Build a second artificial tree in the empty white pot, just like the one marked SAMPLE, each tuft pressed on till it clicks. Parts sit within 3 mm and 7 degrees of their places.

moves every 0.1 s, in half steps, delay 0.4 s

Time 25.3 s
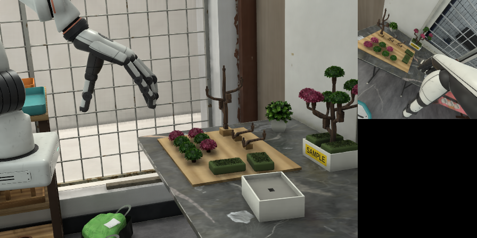C515 R459573556500600500599500513136t521485675i530648677m506649678r482650673l460647646e353486615

hold
B501497500
B504489500
B508478500
B512467500
B515457500
B518450500
B520445500
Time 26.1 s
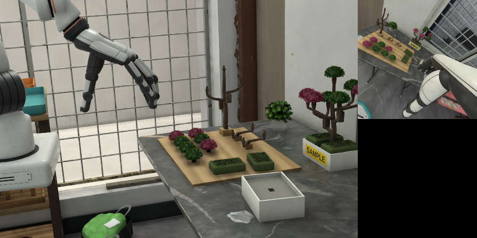C515 R461573552500600499599500513136t521485675i530648677m506649678r482650673l460647646e355486611

B521440501
B521439501
B521440500
B521441500
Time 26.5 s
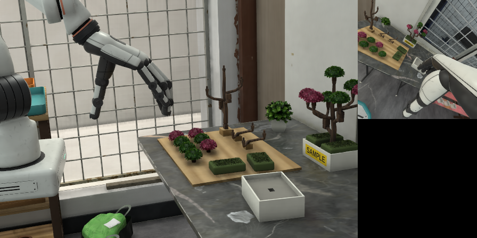C515 R471573532500600500599500513136t521485675i530648677m506649678r482650673l460647646e365486591

B519446500
B517452500
B514462500
B510471500
